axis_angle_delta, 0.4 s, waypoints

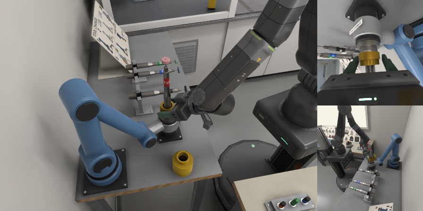R 545 -189 161, 50 -66 -57, 80 60 1, 70. Camera 728 299 758, -20 -64 -75, -93 36 -6

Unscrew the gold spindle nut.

position: -0.2 0.0 -0.1; rotation: 0.02 0.02 -1.00 32.4
